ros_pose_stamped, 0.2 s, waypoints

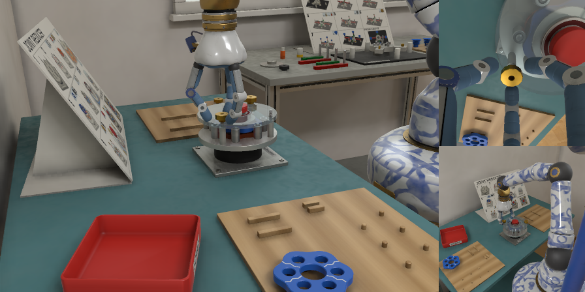R 490 -101 115, 0 0 -100, -97 23 0, 34, tips 0 -25 147, 22 12 146, -22 12 147. Base. Camera 758 666 361, -30 -88 -36, -94 33 -3
pose: {position: {x: 0.4905, y: -0.1007, z: 0.1145}, orientation: {x: -0.622, y: 0.783, z: 0.000, w: 0.002}}
gripper: {position: 0.0342}
thumb: {thumb_x: 0.0000, thumb_y: -0.0254, thumb_z: 0.1468}
index: {index_x: 0.0218, index_y: 0.0122, index_z: 0.1461}
middle: {middle_x: -0.0216, middle_y: 0.0124, middle_z: 0.1468}
base: {forward: 0.0000, left: 0.0000, turn_left: 0.000}

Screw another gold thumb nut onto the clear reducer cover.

pose: {position: {x: 0.4903, y: -0.1005, z: 0.1145}, orientation: {x: -0.616, y: 0.787, z: -0.001, w: 0.003}}
gripper: {position: 0.0207}
thumb: {thumb_x: 0.0000, thumb_y: -0.0178, thumb_z: 0.1468}
index: {index_x: 0.0160, index_y: 0.0096, index_z: 0.1469}
middle: {middle_x: -0.0144, middle_y: 0.0081, middle_z: 0.1469}
base: {forward: 0.0001, left: 0.0002, turn_left: 0.000}
